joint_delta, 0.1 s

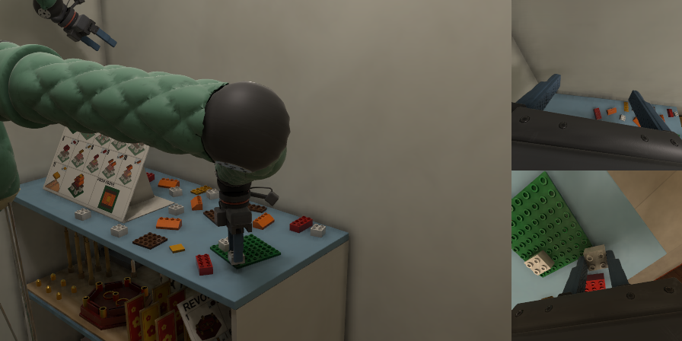R joints 91 81 -121 129 -110 67 -99, 499 -436 45, 0 0 -100, -48 -87 0, 30. L joints 152 -14 146 130 113 52 67, 706 380 439, 75 -18 -64, -8 -98 18, 110. Torso joints 690. Base. Camera -311 -1281 643, 68 66 -32, 69 -72 -1

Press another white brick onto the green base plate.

R503470504485511498418470 L499500500501502501498500 T502 B500500500
